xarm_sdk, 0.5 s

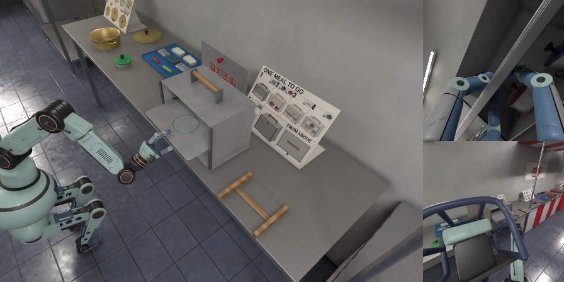R 568 -391 133, 89 0 46, 46 1 -89, 24, tips 0 -6 146, 23 14 148, -23 15 147. Base. Camera 239 -1133 938, 41 54 -73, 80 -59 1
arm.set_servo_cartesian([567.6, -391.3, 132.6, -62.4, 0.5, -89.9])
arm.set_gripper_position(144)
arm.move_thumb(0.0, -5.9, 145.6)
arm.move_index(22.6, 14.5, 147.7)
arm.move_middle(-23.1, 14.7, 146.8)
base.move(0.0, 0.0, 0.0)

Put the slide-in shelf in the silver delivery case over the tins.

arm.set_servo_cartesian([581.6, -392.0, 134.1, -61.9, 0.6, -89.8])
arm.set_gripper_position(56)
arm.move_thumb(0.0, 4.6, 139.8)
arm.move_index(21.1, 5.0, 146.0)
arm.move_middle(-22.4, 5.4, 144.6)
base.move(0.0, -0.3, 0.0)
